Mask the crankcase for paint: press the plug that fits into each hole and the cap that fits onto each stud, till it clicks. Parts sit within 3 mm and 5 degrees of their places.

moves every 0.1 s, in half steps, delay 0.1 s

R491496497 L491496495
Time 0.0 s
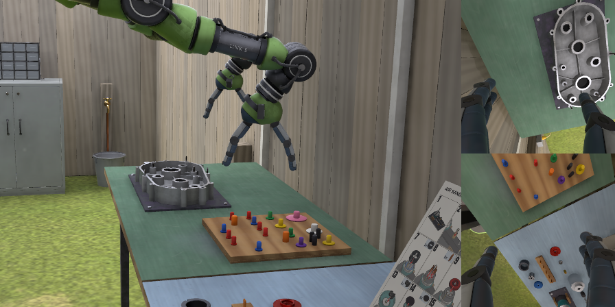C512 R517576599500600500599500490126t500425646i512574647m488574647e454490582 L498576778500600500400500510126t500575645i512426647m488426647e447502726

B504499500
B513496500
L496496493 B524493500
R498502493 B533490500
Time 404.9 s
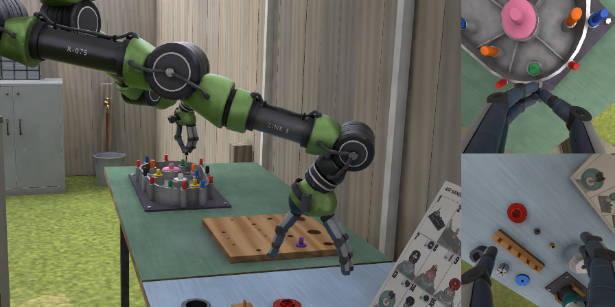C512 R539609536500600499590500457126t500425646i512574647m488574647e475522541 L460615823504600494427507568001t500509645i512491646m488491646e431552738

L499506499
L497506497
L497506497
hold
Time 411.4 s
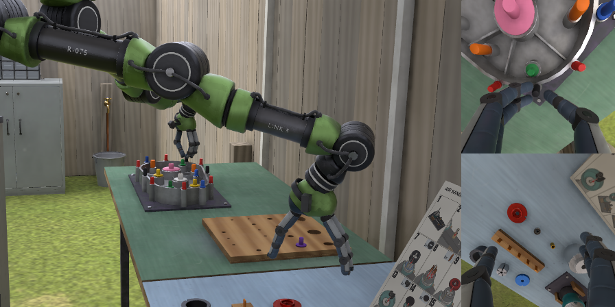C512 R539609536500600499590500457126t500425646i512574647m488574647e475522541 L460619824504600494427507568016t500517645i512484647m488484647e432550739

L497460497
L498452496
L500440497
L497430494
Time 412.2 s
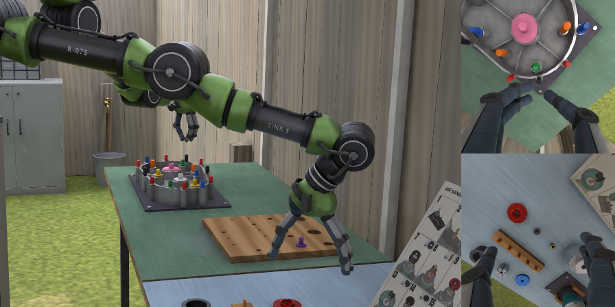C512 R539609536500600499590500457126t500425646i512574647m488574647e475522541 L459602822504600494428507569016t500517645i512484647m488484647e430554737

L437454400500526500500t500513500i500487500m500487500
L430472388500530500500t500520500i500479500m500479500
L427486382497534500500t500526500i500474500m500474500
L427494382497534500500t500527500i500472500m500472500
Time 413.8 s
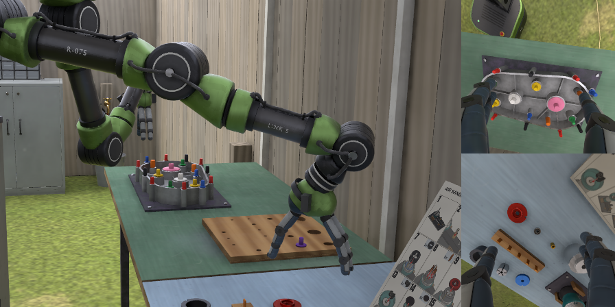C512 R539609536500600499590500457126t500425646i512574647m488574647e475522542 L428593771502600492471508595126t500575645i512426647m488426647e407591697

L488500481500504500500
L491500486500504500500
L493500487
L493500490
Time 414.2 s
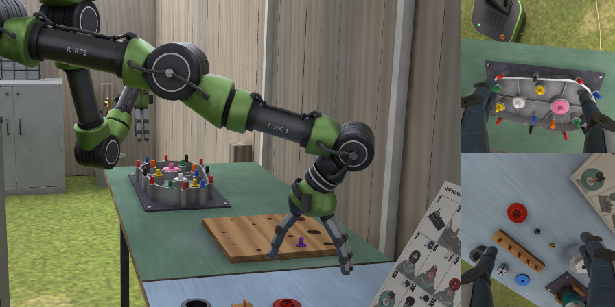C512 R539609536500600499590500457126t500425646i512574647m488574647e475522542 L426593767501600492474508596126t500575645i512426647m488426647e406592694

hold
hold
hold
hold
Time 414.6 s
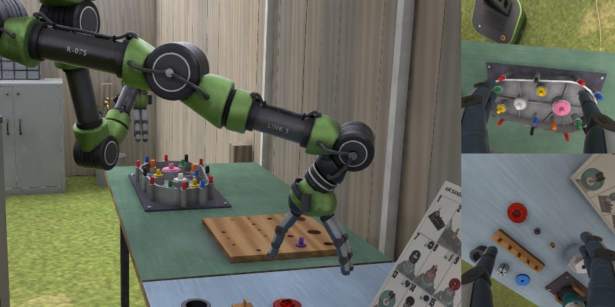C512 R539609536500600499590500457126t500425646i512574647m488574647e475522541 L426593766501600492475508596126t500575645i512426647m488426647e405592693

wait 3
L499500499
hold
hold
L499502499t500491500i500509500m500508500
L500506500t500487500i500512500m500512500
L501512501t500488500i500511500m500512500
L506516503500502500500t500489500i500510500m500511500
L511522505t500488500i500511500m500511500
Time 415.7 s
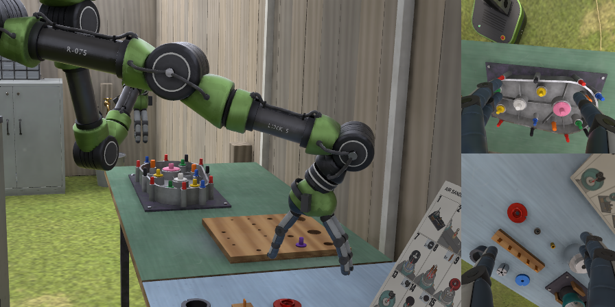C512 R539609536500600499590500457126t500425646i512574647m488574647e475522541 L426595766501600492475508596110t500564646i512437647m488437647e405593693

L519528506t500488500i500511500m500511500
L529534510500502500500t500489500i500510500m500511500
L537536516500504500500t500489500i500511500m500511500
L543538518500506500500t500488500i500511500m500511500
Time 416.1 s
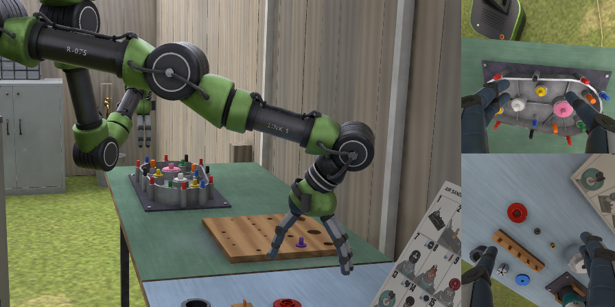C512 R539609536500600499590500457126t500425646i512574647m488574647e475522541 L429599768501600491476508597085t500551646i512449647m488449647e405593692

L547538520t500488500i500511500m500511500
L544538520501504499500t500488500i500511500m500512500
L536538517501504499500t500488500i500512500m500512500
L527536512t500488500i500512500m500512500
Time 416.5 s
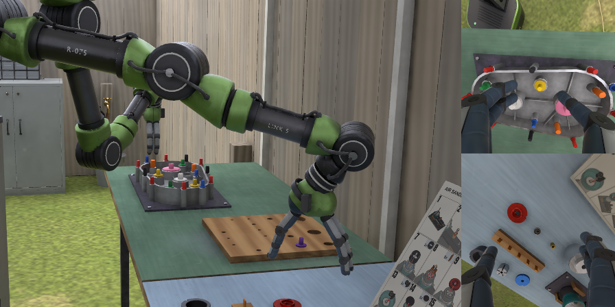C512 R539609536500600499590500457126t500425646i512574647m488574647e475522541 L436605771500600491478509597059t500537646i512461647m488462647e407592692

L517534505t500488500i500513500m500512500
L507530501t500494500i500513500m500512500
L501524499t500494500i500506500m500506500
L499520499t500498499i500502499m500501499
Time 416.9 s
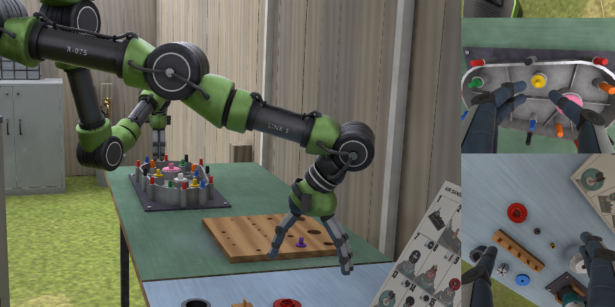C512 R539609536500600499590500457126t500425646i512574647m488574647e475522541 L440611773500600491480509598032t500524646i512475647m488476647e408592692

L499518499t500494499i500503499m500503499
L499514499t500499500i500501500m500501500
L499510499t500497499i500504499m500504499
L499506499t500495498i500505499m500505499
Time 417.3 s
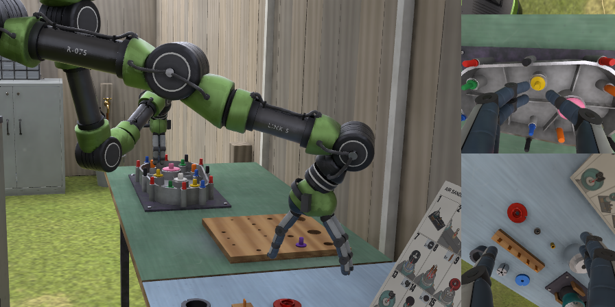C512 R539609536500600499590500457126t500425646i512574647m488574647e475522541 L440615773500600491480508598023t500520645i512479646m488479646e407593690

Lt500501500i500501500m500501500
Lt500502501
hold
hold
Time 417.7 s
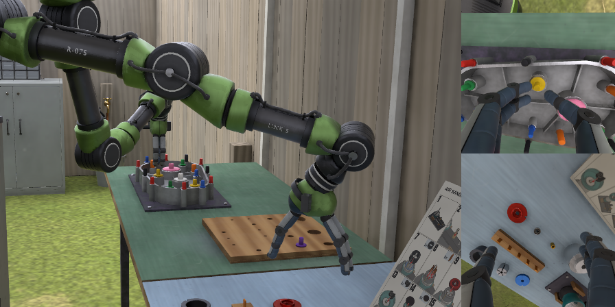C512 R539609536500600499590500457126t500425646i512574647m488574647e475522541 L440616773501600492480508598020t500519645i512482646m488482646e407593690

L499502499
L497506500
L496512499
L496518499
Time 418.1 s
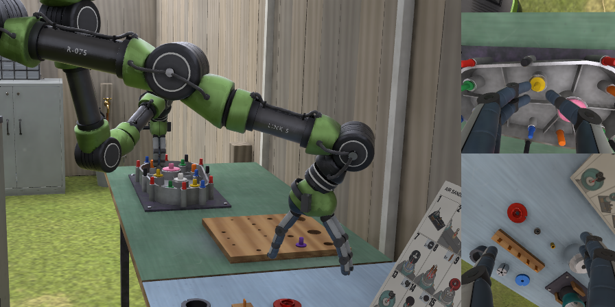C512 R539609536500600499590500457126t500425646i512574647m488574647e475522541 L441617773501600492480508598022t500520645i512481646m488481646e407593690

L496522499
L497522497
L499520499
L499516499
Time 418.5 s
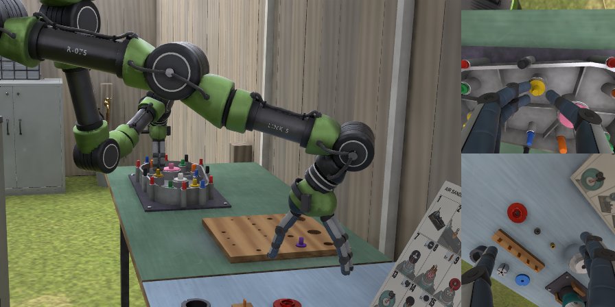C512 R539609536500600499590500457126t500425646i512574647m488574647e475522541 L440620773501600491480508598022t500520645i512481646m488481646e406593689

L499512499
L499506499
hold
L499500499
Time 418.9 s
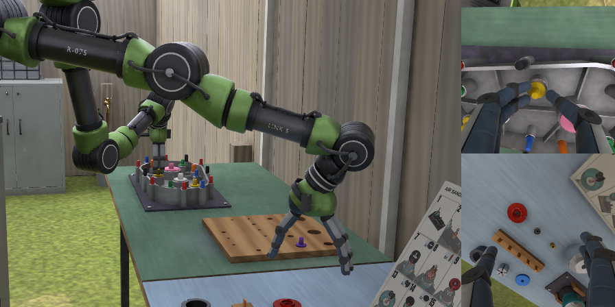C512 R539609536500600499590500457126t500425646i512574647m488574647e475522541 L440622773501600492480508598022t500520645i512481646m488481646e406594688

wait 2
Lt500495500i500505500m500504500
hold
Lt500495500m500504500
Lt500495500i500505500m500504500
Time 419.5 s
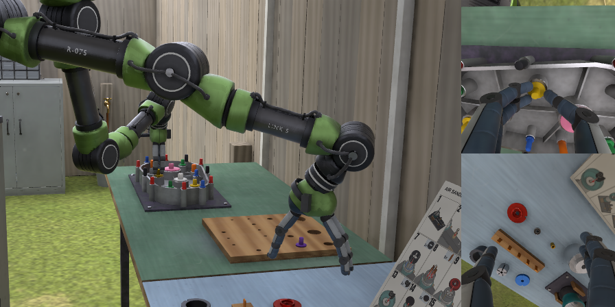C512 R539609536500600499590500457126t500425646i512574647m488574647e475522541 L440623773501600492480508598015t500517645i512484647m488484646e406594688

Lt500495500i500505500m500504500
Lt500495500i500505500m500504500
Lt500495500i500505500m500505500
Lt500495500i500505500m500505500
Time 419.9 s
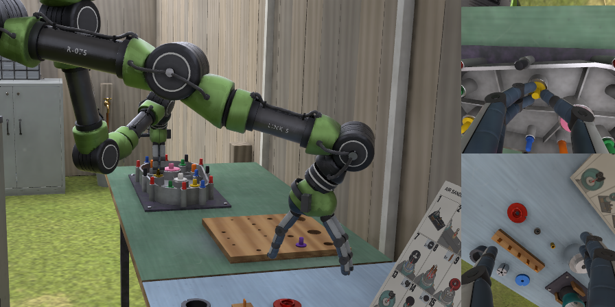C512 R539609536500600499590500457126t500425646i512574647m488574647e475522541 L440623773501600492480508598006t500511646i512489647m488488647e406594688

Lt500499500i500501500m500501500
Lt500496498i500502499m500503499
Li500503498m500503498
Lt500494497i500505498m500505498
Lt500495498
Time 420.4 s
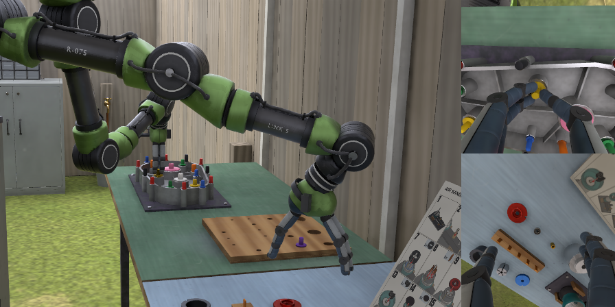C512 R539609536500600499590500457126t500425646i512574647m488574647e475522541 L440622773501600492480508598003t500510646i512491647m488489647e406594688

Li500504499
Li500503499m500505498
hold
Lt500494498m500506498
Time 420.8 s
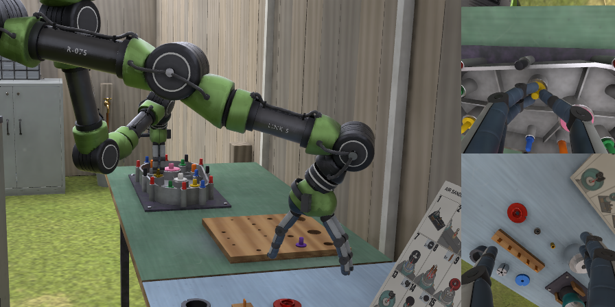C512 R539609536500600499590500457126t500425646i512574647m488574647e475522541 L440623773501600492480508598002t500509645i512492646m488489647e406594688

L497500497t500493498i500504499m500507498
L497504497
L497506497
L496510499m500507497
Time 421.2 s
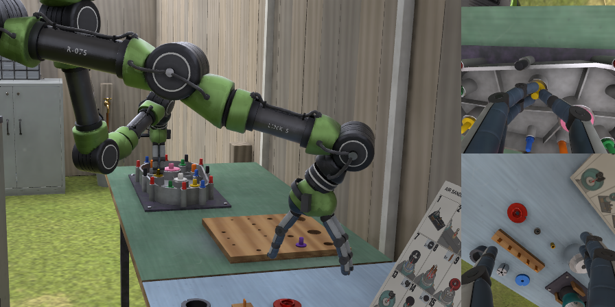C512 R539609536500600499590500457126t500425646i512574647m488574647e475522541 L440623773501600492480508598001t500509645i512493647m488489647e406594688

L497512500
L499514499
L499516499
L498518496
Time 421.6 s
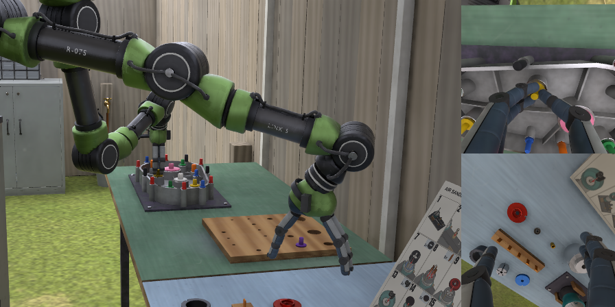C512 R539609536500600500590500457126t500425646i512574647m488574647e475522542 L440623773501600492480508598000t500508645i512493646m488489646e406594688

L498518496
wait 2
L498514496
L498510496
L498506496
L498504496
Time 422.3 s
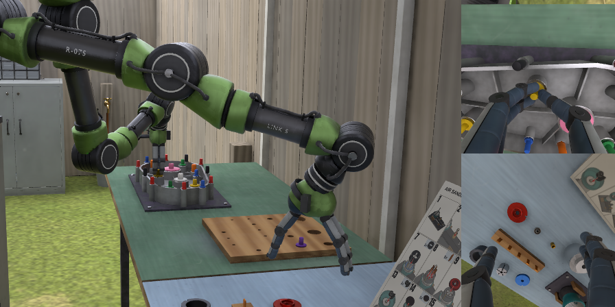C512 R539609536500600500590500457126t500425646i512574647m488574647e474522542 L440624773501600492479508598000t500507645i512493646m488489646e406594688

L498502496
L498498496
L500496494
L500494494
L498494496
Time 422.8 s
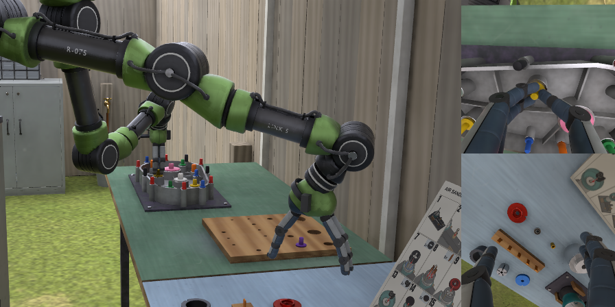C512 R539609536500600499590500457126t500425646i512574647m488574647e475522542 L440623773501600492479508598000t500508645i512493646m488489646e406594688

L498494496
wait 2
Lt500495497i500502498m500504498
Lt500502499i500496500m500499500
Lt500509500i500489500m500493500
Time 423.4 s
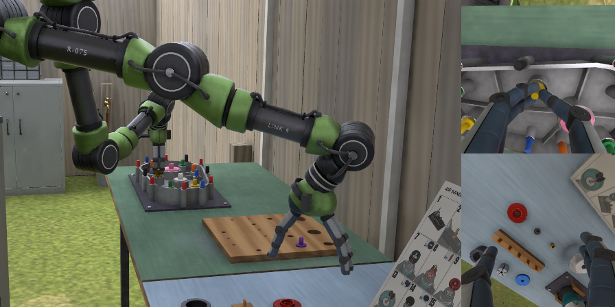C512 R539609536500600499590500457126t500425646i512574647m488574647e475522541 L440623773500600492480508598000t500509645i512494646m488490646e406594688

Lt500511500i500487500m500491500
Lt500511500i500487500m500491500
Lt500506500i500493500m500495500
Lt500502500i500498500m500498500
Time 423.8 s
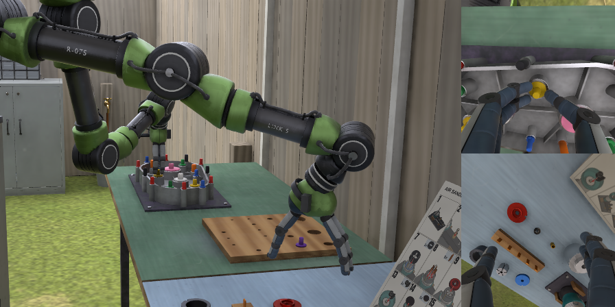C512 R539609536500600499590500457126t500425646i512574647m488574647e475522541 L440623772501600492480508598022t500520645i512481646m488481646e406594688

hold
hold
hold
L499492499
L499486499
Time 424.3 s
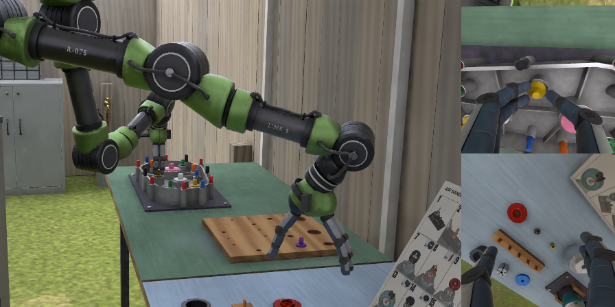C512 R539609536500600499590500457126t500425646i512574647m488574647e475522541 L440623773501600492480508598023t500521645i512480646m488480646e406594688

L499476499
L497470500
L497464500
L497458500
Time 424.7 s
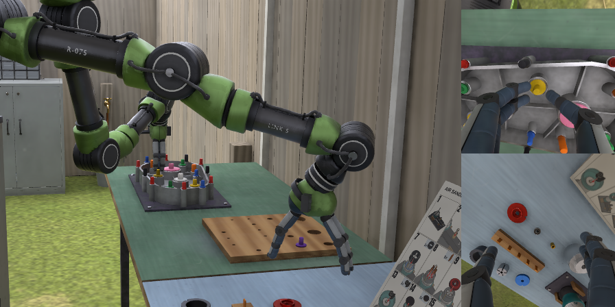C512 R539609536500600499590500457126t500425646i512574647m488574647e475522541 L440619773501600492480508598023t500521645i512481646m488480646e406593689

L494450497
L487444493t500505500i500495500m500495500
L473442488500498500500t500513500i500486500m500487500
L457442484500496500500t500521500i500479500m500479500
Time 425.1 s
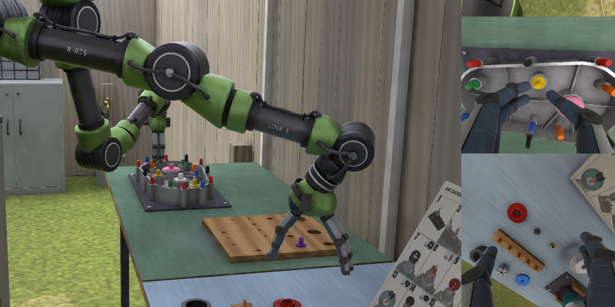C512 R539609536500600499590500457126t500425646i512574647m488574647e475522541 L440611772501600492480508598027t500523645i512479646m488478646e407593691

L446442479500494500500t500526500i500474500m500474500
L441444475t500528500i500472500m500472500
L447446475500496500500t500527500i500475500m500474500
L454450479500496500500t500525501i500476501m500473500
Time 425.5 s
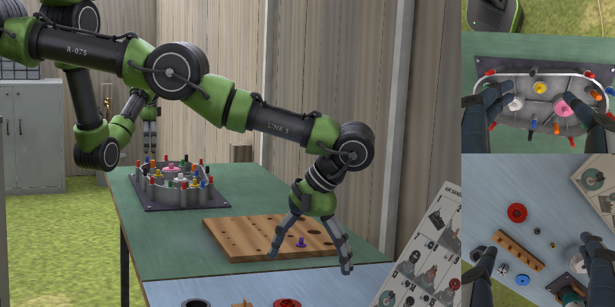C512 R539609536500600499590500457126t500425646i512574647m488574647e475522541 L432602769501600492477508597086t500552646i512450647m488450647e406593691

L467458483i500485501m500482500
L477464487t500511499i500489500m500489499
L487472491499498501500i500494499
L491478495
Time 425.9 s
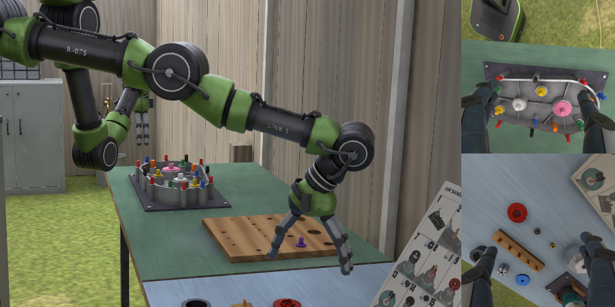C512 R539609536500600499590500457126t500425646i512574647m488574647e475522541 L426596767501600492476508597126t500574646i512429647m488427647e405593692

L494484497m500499500
hold
hold
hold
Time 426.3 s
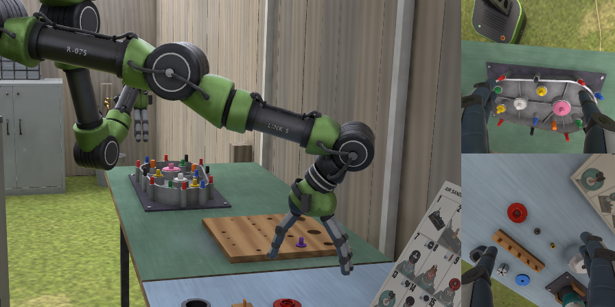C512 R539609536500600499590500457126t500425646i512574647m488574647e475522541 L426593766501600492475508596126t500575645i512427647m488426647e405592693

hold
hold
hold
hold
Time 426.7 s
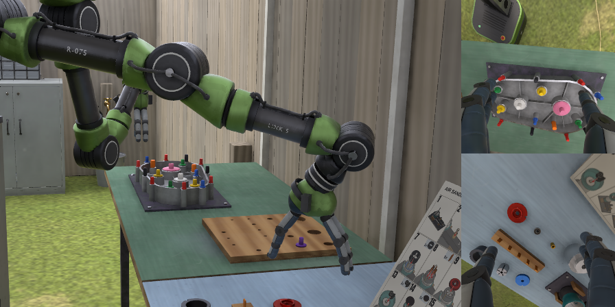C512 R539609536500600499590500457126t500425646i512574647m488574647e475522541 L426593766501600492475508596126t500575645i512427647m488426647e405592693

hold
hold
hold
hold
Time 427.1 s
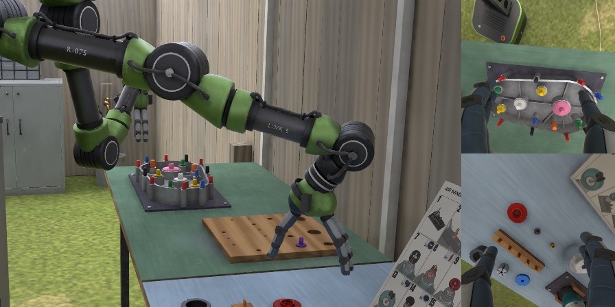C512 R539609536500600499590500457126t500425646i512574647m488574647e475522541 L426593766501600492475508596126t500575645i512427647m488426647e405592693

done
